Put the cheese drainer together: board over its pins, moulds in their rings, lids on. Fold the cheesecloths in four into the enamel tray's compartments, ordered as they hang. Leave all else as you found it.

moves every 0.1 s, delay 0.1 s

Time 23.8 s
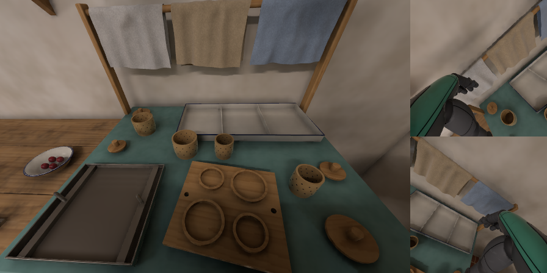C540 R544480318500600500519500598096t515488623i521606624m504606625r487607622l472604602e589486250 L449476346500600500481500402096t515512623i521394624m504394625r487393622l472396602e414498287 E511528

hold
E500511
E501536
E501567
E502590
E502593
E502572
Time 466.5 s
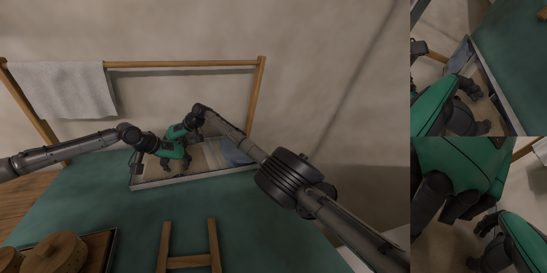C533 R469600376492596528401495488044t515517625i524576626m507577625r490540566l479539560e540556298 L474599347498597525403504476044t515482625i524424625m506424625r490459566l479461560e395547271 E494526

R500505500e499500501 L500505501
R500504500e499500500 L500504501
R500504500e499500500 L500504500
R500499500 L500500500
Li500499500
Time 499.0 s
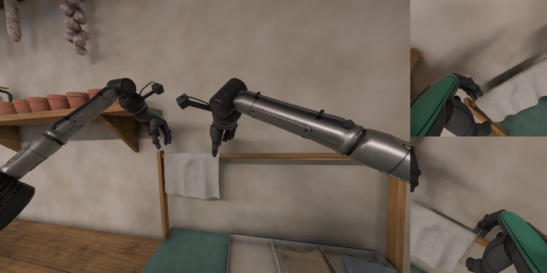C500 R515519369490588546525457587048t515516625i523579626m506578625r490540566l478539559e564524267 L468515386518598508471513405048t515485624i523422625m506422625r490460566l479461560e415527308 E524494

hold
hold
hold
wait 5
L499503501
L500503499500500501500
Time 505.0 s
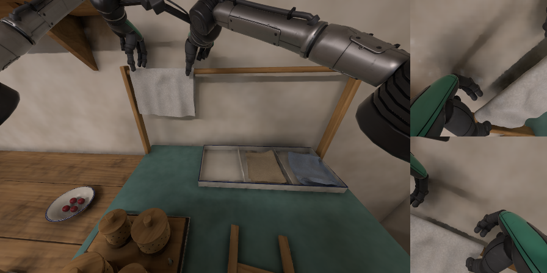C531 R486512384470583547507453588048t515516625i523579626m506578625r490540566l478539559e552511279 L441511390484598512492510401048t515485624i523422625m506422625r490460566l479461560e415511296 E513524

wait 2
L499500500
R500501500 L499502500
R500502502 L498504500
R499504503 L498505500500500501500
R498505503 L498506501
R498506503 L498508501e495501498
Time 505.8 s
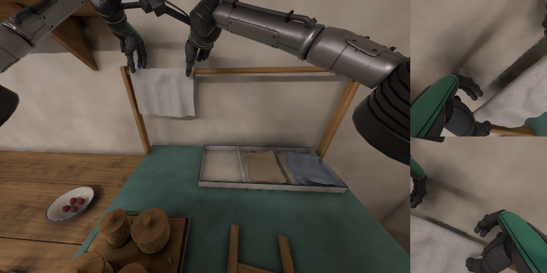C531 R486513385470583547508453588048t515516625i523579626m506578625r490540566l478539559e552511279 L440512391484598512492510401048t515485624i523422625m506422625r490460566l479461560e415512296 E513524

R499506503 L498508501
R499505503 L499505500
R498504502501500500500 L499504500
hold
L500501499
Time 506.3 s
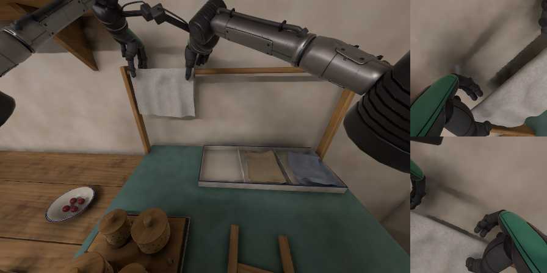C531 R485516386470583547507453588048t515516625i523579626m506578625r490540566l478539559e550513280 L439516391483598512492510401048t515485624i523422625m506422625r490460566l479461560e413513296 E513524

L501500499
hold
hold
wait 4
Rt500507500i500494500m500495500 Lt500495500i500505500m500505500
hold
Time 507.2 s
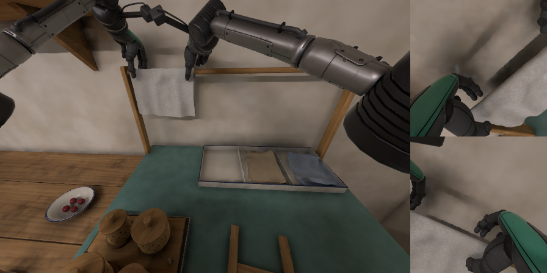C531 R485516387470583547507453588048t515516625i523578626m506578625r490540566l478539559e550513280 L439516391483598512492510401048t515485624i523422625m506422625r490460566l479461560e412513295 E513524

Rt500507500i500494500m500495500 Lm500505500
Rt500505500i500494500m500495500 Lt500496500i500505500m500505500
Rt500505500i500494500m500495500 Lm500505500
Rt500504500i500493500m500495500 Lt500497500i500504500m500505500
Rt500505500i500493500m500495500 Lt500497500i500504500m500506500
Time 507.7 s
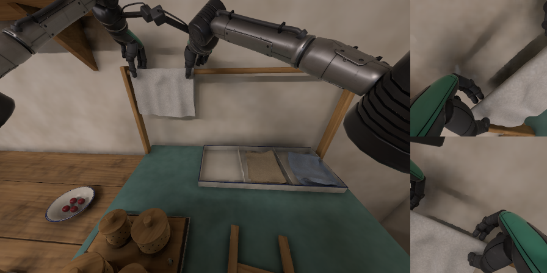C531 R485516387470583547507453588031t515524625i523569626m506571625r490540566l478539559e550513280 L439516391483598512492510401035t515479624i523429625m506429626r490460566l479461560e412513295 E513524

Rt500505500i500493500m500495500 Lt500497500i500504500m500505500
Rt500505500i500493500m500495500 Lt500496500i500504500m500506500
Rt500505500i500493500m500495500 Li500505500m500506500
Rt500506499i500492499m500495500 Lt500496500i500504500m500506500
Rt500507499i500496498m500495500 Lt500496500i500505500m500507499
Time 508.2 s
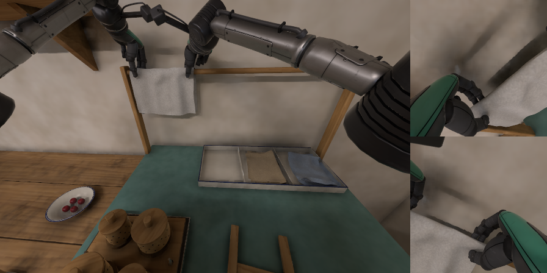C531 R485516387470583547508452588018t515529625i524562627m506563626r490540566l478539559e550513280 L439516391483598512492510401023t515474624i523436625m506437626r490460566l479461560e412513295 E513524

Rt500503499i499496498m500494499 Lt500496500i500505500m500508499
Rm500493499 Lt500496500i500505500m500503498
Rt500505499i499495499m500497499 Lt500495500i500506500
Rt500510498i499493498m500496498r500500499l501500499 Li500507499
Rt501512497i499492498m499495497r500500497l501500497 Lt500494500i500504499
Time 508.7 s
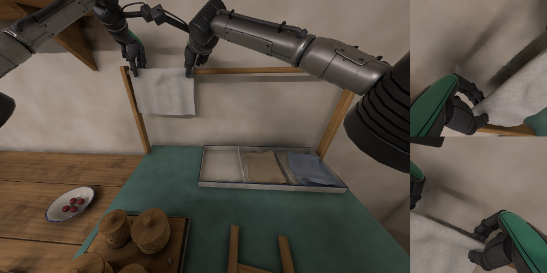C531 R485516387470583547508452588018t515529625i524562626m507561627r490540566l478539559e550513279 L439516391483598512492510401018t515471625i524439627m507437626r490460566l479461560e413513295 E513524

Lt500497499i499505498m499502499
Rr500500497 Lt500493498i498507498m499505498r500500499l500500499
Rr500500497l501500498 Lt501490497i498509498m499506498r500500497l500500497
R500499498l501501498 L500498498l501500497
R500497497r500500497l500501498 L500497498m500506498r500500497
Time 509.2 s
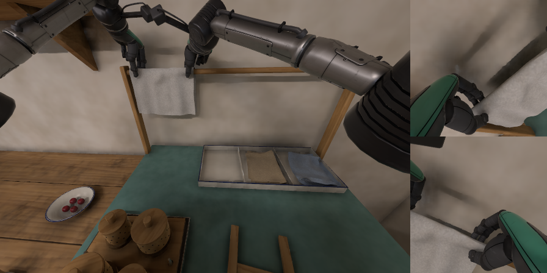C531 R485516387470583547508453588018t515529625i525562627m506562626r490540562l479539556e550513279 L439516391483598512492510401017t515470625i524440627m506438626r490460564l479461558e412513295 E513524

R499496497m500494498l500501498 L500495498r500500497l501499497
R499495496r500501498 L500494497
R499494495l500501498 L500493496r500500497
R499493495500500500500r500501499 L500492496r500500497l500499498
R500493494r499501499 L500492497
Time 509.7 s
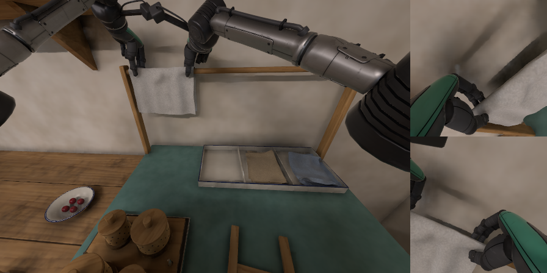C531 R485515386470583547508453588018t515529625i525561626m506562626r490541559l479541553e551513279 L439515391483598511492510401017t515471625i524440627m506438626r490460560l479460554e413513295 E513524

R500493494 L500492497r500499498
Rr500501499 Ll500499499
R500498498r500501499 L501497498
R500499499 Lr499499499
R500498499 L500499500
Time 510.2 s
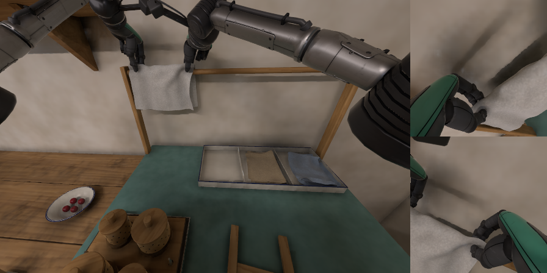C531 R485513385470583547508453588004t516539623i524555625m506560625r490542557l479541552e551512279 L440512391483598512492511401005t516462623i524441627m506443624r490459558l479459552e414512296 E513524

R500498498 Li499507498m500501500
R500497498 L500499499
L500499499t500498500i499506498r500499500
R500498498 L500498499m500501500
R500498498t500502500 L500498498i499506498
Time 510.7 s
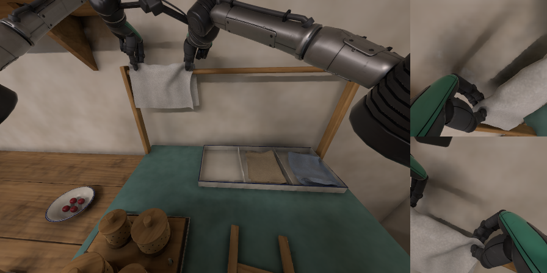C531 R485512384470583547508453588002t516539623i523555625m506558625r490542557l479541552e551511279 L440512391483598512492511401003t516462623i524444626m506444624r490458558l478459552e415511296 E513524

R500497498 L500498498t500497499
Lm500501500
R499498499t500502500i500498500m500498500 L499498499
R499498499
L500497499m500501499
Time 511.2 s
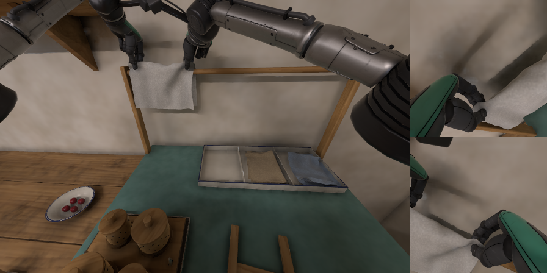C531 R485512384470583547508453588001t516540623i524555625m506556624r490542557l479541552e551511279 L439511390483598512492510401001t515462623i523447625m506444625r490458558l478459552e415511296 E513524

R500498499t500503499i499497499m500498499 L500497499
R500497499t500504499 L500496499
Rm500498499 Lm500501500
hold
hold
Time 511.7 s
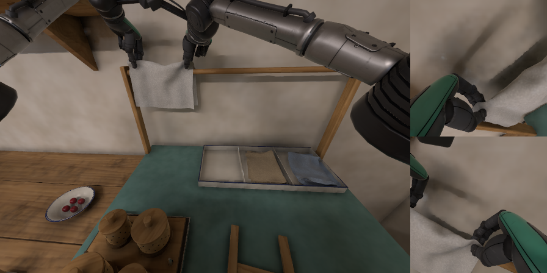C531 R485511384470583547508453588000t516540623i523554625m506555624r490542557l479541552e551511278 L439510390483598512492510401001t515462623i523448625m506445624r490458558l478459552e416510296 E513524

hold
hold
hold
hold
hold
hold
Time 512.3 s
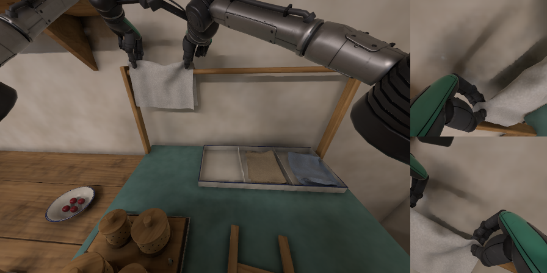C531 R485511384470583547508453588000t516540623i523554625m506555624r490542557l479541552e551511278 L439510390483598512492510401001t515462623i523448625m506445624r490458558l478459552e416510296 E513524

R500499499t500508497i499495498m500496498 Lt501493498i499505499m500503499r500500499
R501498498t501509497i499494498m500495498r500501499 L500498498t501491497i499505498l500500499
R501495496l500501499 L500495496i499506498
R501492494 L500492492t501490497m500503499r500499499
R501489490t500510497e506490496 L500489486
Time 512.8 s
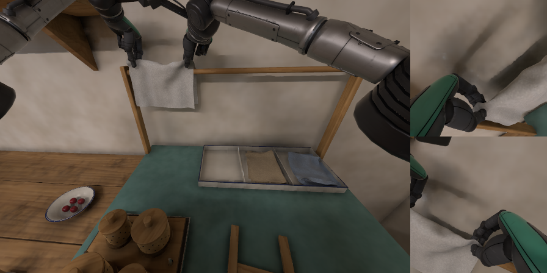C531 R485510383470583547508453588000t516540623i524555625m506554624r490543557l478542551e551510278 L439509389483598512492510401000t515462623i524448625m506446624r490458557l478459551e415510295 E513524

R501487486r500500499 L499488480r500499499
R501487479499500500500 L498489475m499504498
R499491474i499493497 L498492471t501490497i498506498
R499494471498500500500m499495498 L498494470
R499497470 L498497470
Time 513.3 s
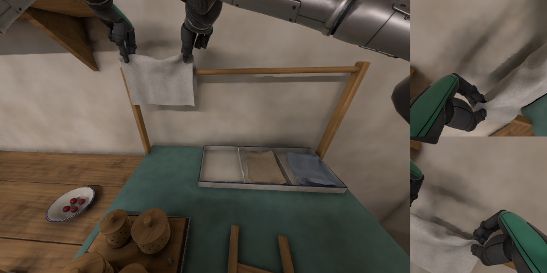C531 R485505374470583547508454588000t516540624i524555625m506554624r490543556l478542551e557506276 L439504378483598512492511401000t515462623i524448625m506446624r490457556l478459551e409510292 E513524

R499499470498500500500i498493498 L497499469
R499500471497500500500t501510496 L497500469499501499500i499507498e481503486
R498502470497500500500e513492493 L498501469
R497504470497500500500e513492493 L498504470498500499500t501489496
R498504469497500500500e513493493 L499505470498500499500i498507497
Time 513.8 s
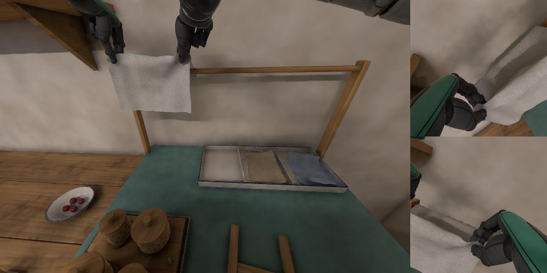C531 R484505359470585544508457590000t515540624i524554625m506553624r490543556l478542551e566503273 L437504363484598512491511401000t515462624i524448626m506446624r490457556l478459551e399512285 E513524

R500507469496500500500e513496494 L499507470
R502510471496500500500e514498495 L501509470498500498500
R503511474496499500500e514499495 L502510472498500498500
R506514478496499500500 L506514477497500498500
R509518483495500500500 L509519482497500499500m500504498
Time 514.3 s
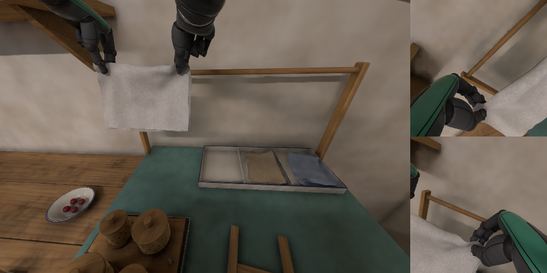C531 R485510344469587539508462592000t515540624i524554625m506553624r490543556l478542551e573501270 L438509348486599510491509401000t515462624i524448625m506446624r490457556l478459551e391516279 E513524

R512519487495500500500 L512520486496501499500
R514522490495500500500 L514523489496501499500
R514524491495500500500 L515524490496500498500
R515524491495500500500 L516524490497500498500
R515524490496500500500 L515524490496500498500
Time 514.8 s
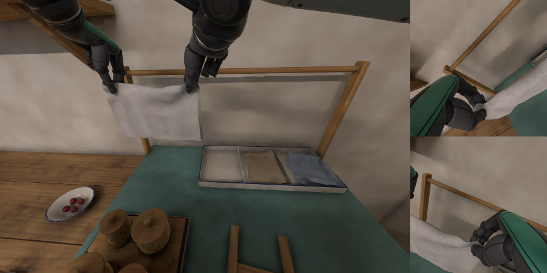C531 R491520338469589532509469595000t515540624i524554625m506553624r490543556l478542551e581504269 L444520341489599504491503400000t515462624i524448625m506446624r490457556l478459551e388520277 E513524

R516522489496500500500e519508494 L515524490496500499500
R515522490496500500500e517507494 L514523491497500499500
R514521492496500500500e516508494 L514521493497500499500
R512520493496500500500e514509496 L513519494497500499500
R512519495496500500500e512509496 L512518496497500500500
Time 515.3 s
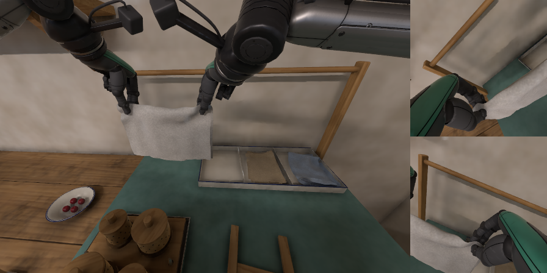C531 R498532333468591527509475596000t515540624i524554625m506553624r490543556l478542551e590509267 L452532337491600499491498400000t515462624i524448625m506446624r490457556l478459551e387523277 E513524

R511516496497500500500 L511515496498500500500
R510518495497500500500 L510517495498500500500
R510514495498500500500 L510514495498500500500
R510515495498500500500 L511515495498500500500
R511515495498500500500 L511515496498500500500e503498503
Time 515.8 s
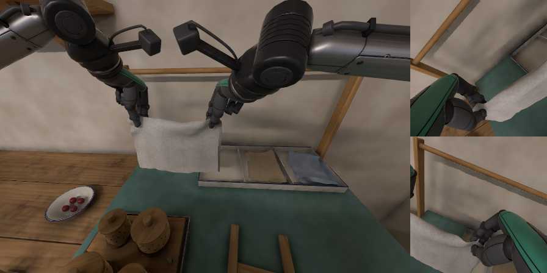C531 R503540330468592522509480597000t515540624i524554625m506553624r490543556l478542551e596513264 L457540334490599495491494401000t515462624i524448625m506446624r490457556l478459551e388524279 E513524

R511515496497500500500 L511515496498500500500
R511516496497500500500 L511515496498500500500
R510518496497500500500 L511516496498500500500
R510516496498500500500 L511515497498500500500
R511515497498500500500 L510514496498500500500
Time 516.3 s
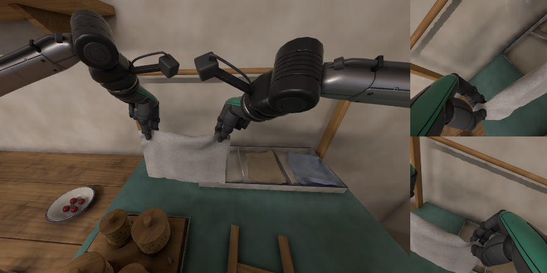C531 R509549328468593518509484598000t515540624i524554625m506553624r490543556l478542551e601517262 L463548333490599492491491401000t515462624i524448625m506446624r490457556l478459551e389525281 E513524

R511514497498500500500 L510514496498500500500
R509513497498500501500 L509513496
R507510497 L507510497499500500500
R505507497499500500500 L504507498
R503503498 L502504499499500500500
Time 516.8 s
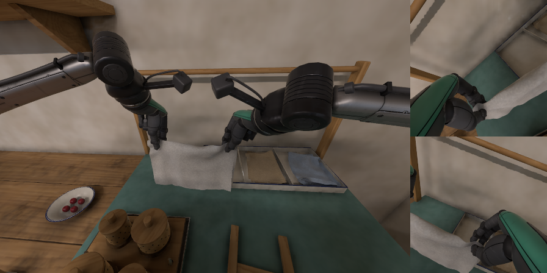C531 R513555327467593516509487599000t515540624i524554625m506553624r490543556l478542551e605522259 L467554331490599489491488401000t515462624i524448625m506446624r490457556l478459551e391526283 E513524

R502501499 L501502499
hold
hold
hold
hold
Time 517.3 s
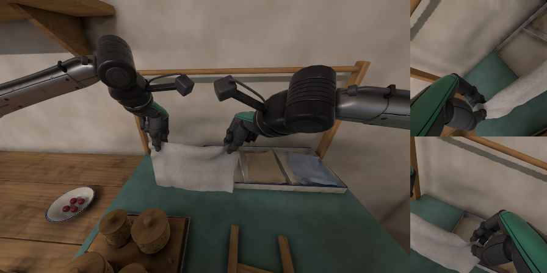C531 R514556326467593515509487599000t515540624i524554625m506553624r490543556l478542551e606522259 L467555331490599488491487401000t515462624i524448625m506446624r490457556l478459551e392526284 E513524

hold
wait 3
L500500500
R500501500 L500501501
R500502501 L500503502
R500505503 L501505504
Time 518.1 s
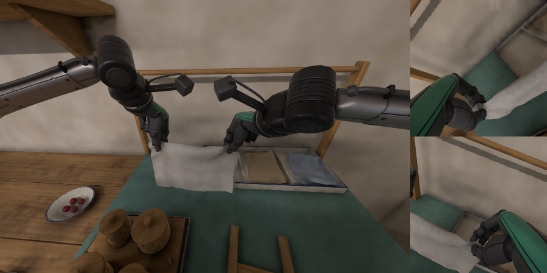C531 R514556326467593515509487599000t515540624i524554625m506553624r490543556l478542551e606522259 L467556331490599488491487401000t515462624i524448625m506446624r490457556l478459551e391526284 E513524

R500507506499499500500e499500501 L501508506
R500510509 L502510507
R501510512499500501500 L502511510
R502512513499500501500 L503511512
R503510515 L503510515499500500500
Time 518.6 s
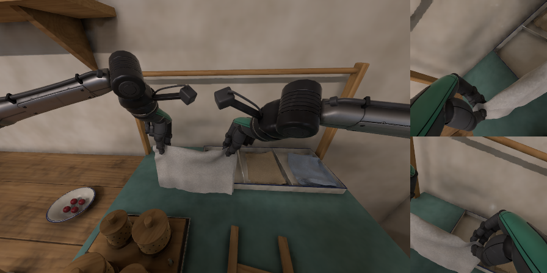C531 R514561331467593514509489599000t515540624i524554625m506553624r490543556l478542551e605524260 L468561335490599488491487401000t515462624i524448625m506446624r490457556l478459551e392528285 E513524

R502509516499500500500 L502509516
R502508516 L502508517
R501507516499500500500 L502508517499500500500
R502507517499500500500 L501508517
R502507517 L501508516499500500500
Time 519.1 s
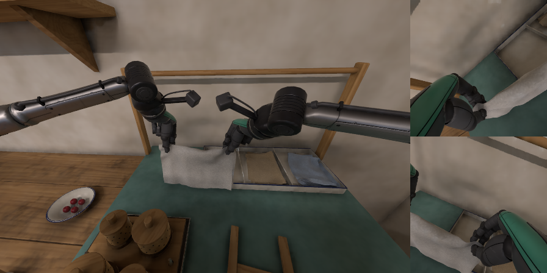C531 R515565339467594512508491599000t515540624i524554625m506553624r490543556l478542551e603527263 L469565343490598486491485402000t515462624i524448625m506446624r490457556l478459551e395529288 E513524

R502508517499500500500 L502508516
R502508517499500500500e494501506 L502508516499500500500
R502507517 L502508517499500500500e507499506
R501507517499500500500 L502508517
R501506516 L502505517500500500500
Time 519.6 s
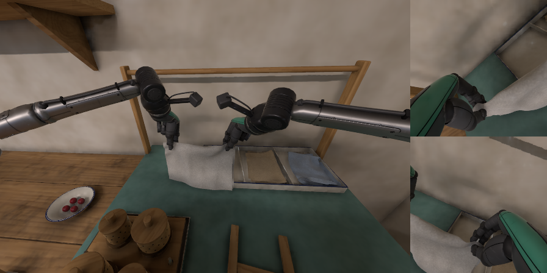C531 R516569347467594510508493599000t515540624i524554625m506553624r490543556l478542551e600527266 L470569351489598484491483402000t515462624i524448625m506446624r490457556l478459551e399530291 E513524

R501508515499500501500 L501507516499500500500
R502507515 L501506515
R502506514499500500500 L500505514499500500500
R501505511 L501504511
R500504507 L500503508
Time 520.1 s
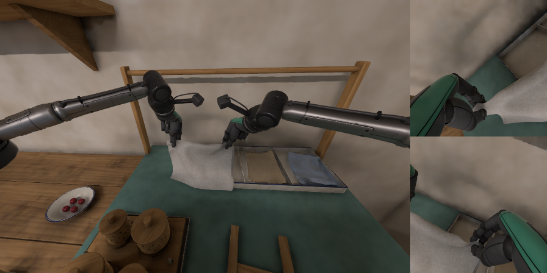C531 R517572354466594508508495600000t515540624i524554625m506553624r490543556l478542551e596530269 L471572359489598482491481402000t515462624i524448625m506446624r490457556l478459551e403530295 E513524

R500502504 L500502504
hold
L500500500
R500500500
hold
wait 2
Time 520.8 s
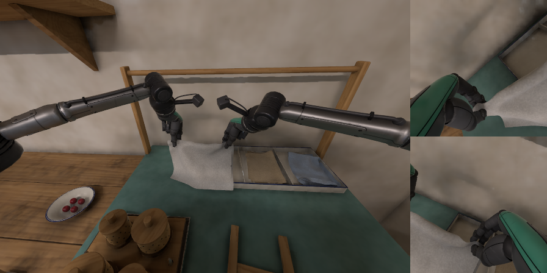C531 R517574356466594508508495600000t515540624i524554625m506553624r490543556l478542551e595531270 L471573361489598482491481402000t515462624i524448625m506446624r490457556l478459551e404530295 E513524

L500499500
R500500501 L500500501
R501502503 L501501503499500500500
R501504504499500500500 L501504505
R501507507 L501506508499500500500
R501509510499501500500 L501509510499500500500
R501511512499501500500 L501511512498500500500
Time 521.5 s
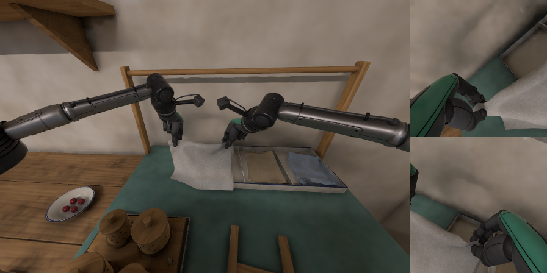C531 R517575358466594507508496600000t515540624i524554625m506553624r490543556l478542551e594532271 L471575363489598481491480402000t515462624i524448625m506446624r490457556l478459551e405531297 E513524

R502511513499500500500 L501513513498500500500
R502511514499500500500 L501513514498500500500
R502511514499500500500 L501513514498500500500
R501511514499500500500 L501512513498500500500
R501512513499501500500e489503506 L502511513
